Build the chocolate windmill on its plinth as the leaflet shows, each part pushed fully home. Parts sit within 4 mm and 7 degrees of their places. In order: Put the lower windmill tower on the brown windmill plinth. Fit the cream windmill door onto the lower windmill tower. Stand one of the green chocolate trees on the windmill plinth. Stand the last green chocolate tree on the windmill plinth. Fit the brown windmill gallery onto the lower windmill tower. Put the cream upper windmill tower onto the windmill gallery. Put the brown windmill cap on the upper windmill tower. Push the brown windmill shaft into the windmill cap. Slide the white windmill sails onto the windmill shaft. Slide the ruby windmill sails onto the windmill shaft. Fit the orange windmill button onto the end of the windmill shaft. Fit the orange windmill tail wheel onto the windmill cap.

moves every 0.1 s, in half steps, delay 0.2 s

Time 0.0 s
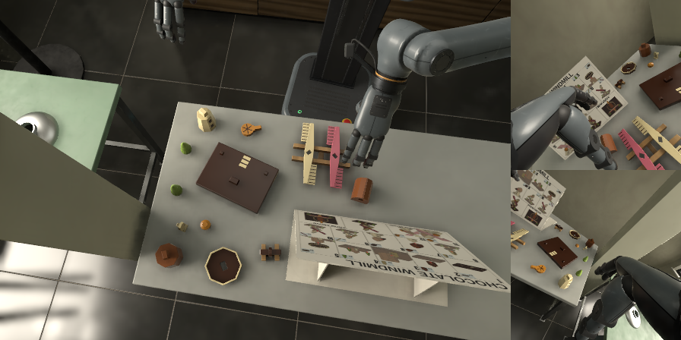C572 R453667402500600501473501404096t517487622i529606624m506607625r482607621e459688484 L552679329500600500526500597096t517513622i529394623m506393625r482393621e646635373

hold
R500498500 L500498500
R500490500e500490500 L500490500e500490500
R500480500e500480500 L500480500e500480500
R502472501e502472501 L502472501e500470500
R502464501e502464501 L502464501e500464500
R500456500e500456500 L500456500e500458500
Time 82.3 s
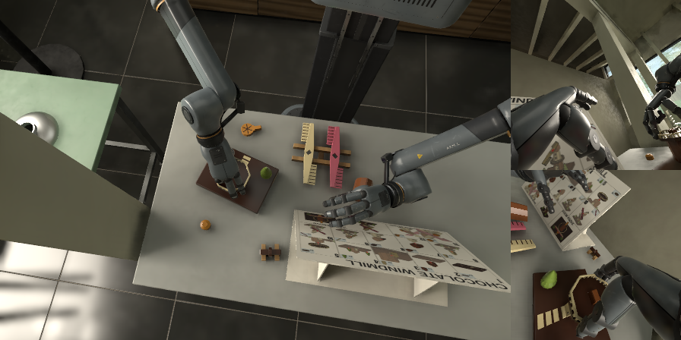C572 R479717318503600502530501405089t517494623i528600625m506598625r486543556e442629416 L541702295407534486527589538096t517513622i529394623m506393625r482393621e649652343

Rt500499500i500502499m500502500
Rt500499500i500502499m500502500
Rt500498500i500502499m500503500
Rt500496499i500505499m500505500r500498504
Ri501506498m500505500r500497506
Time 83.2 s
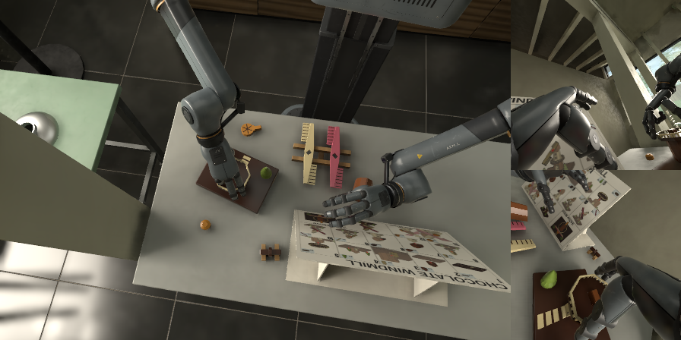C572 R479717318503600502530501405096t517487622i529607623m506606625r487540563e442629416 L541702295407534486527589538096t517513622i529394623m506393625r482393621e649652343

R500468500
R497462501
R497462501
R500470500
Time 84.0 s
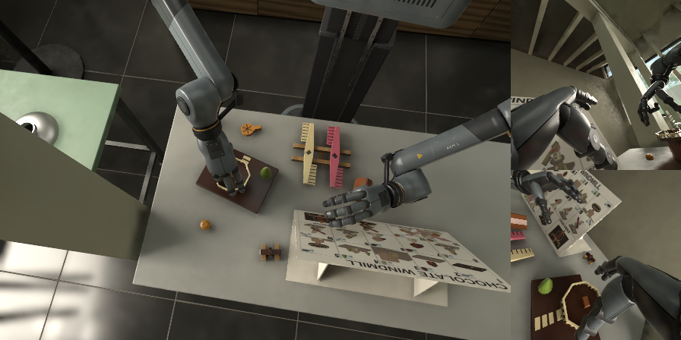C572 R479706318503600502530501405096t517488622i529606623m506606625r487540567e439622417 L541702295407534486527589538096t517513622i529394623m506393625r482393621e649652343

hold
hold
R486502524497492498500t500508502i499490502m500495500
R472502549492482497500t500513502i499485502m500490500
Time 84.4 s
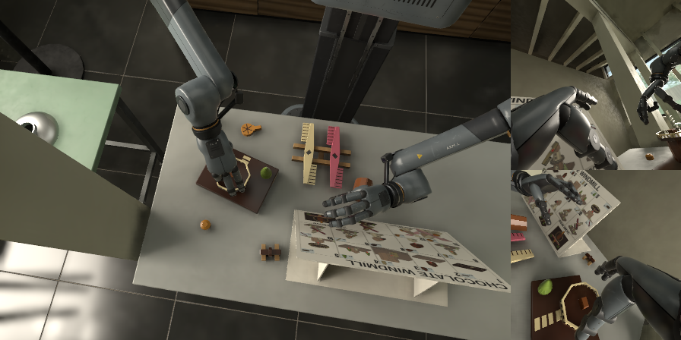C572 R479706318503600502530501405096t517488622i529606623m506606625r487540567e439621417 L541702295407534486527589538096t517513622i529394623m506393625r482393621e649652343

R462504571491476496500t500513501i499490501m500489500
R456506583489472495500i500496500m500490500
R450508592489468495500i500498500m500496500
R450508592491468496500t500499499m500497500
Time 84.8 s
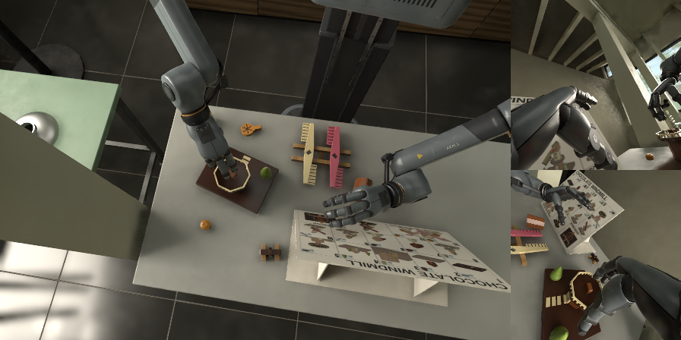C572 R470707334507600495549492413073t517504626i528593625m506593625r487540567e435603420 L541702295407534486527589537096t517513622i529394623m506393625r482393621e649652343

R451508595496470502500t500494500i500496500m500497500
R459512596503470507500t500498500i500499500m500498500
R469520592509474508500t500503500
R477526581509478511500t500512499i500497500m500496499r500500498
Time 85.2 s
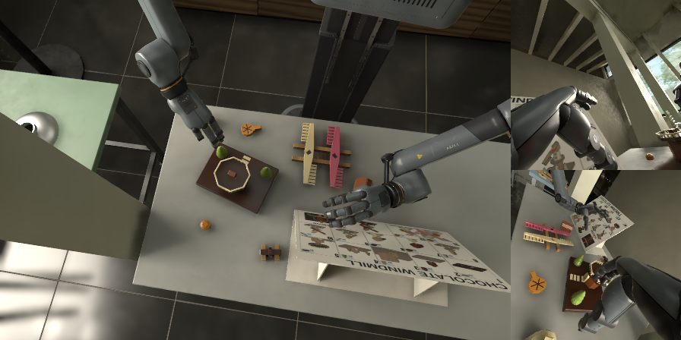C572 R461708352506600494565491425074t517500625i527589625m506590625r487540567e434587416 L541702295407534486527589538096t517513622i529394623m506393625r482393621e649652343

R487528559508484510500t501518499i500493500m500492499r500500497
R493528536507490507500t500495499i500501500m500501500r500500501
R498524518505494503500t500492500r500500502
R499518504
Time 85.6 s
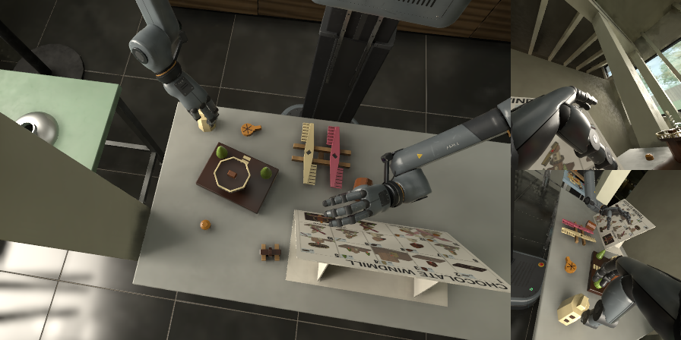C572 R457714365500600500575500433057t517513624i527586625m506585624r487540565e434587416 L541702295407534486527589537096t517513622i529394623m506393625r482393621e649652343

R502510501
hold
hold
hold
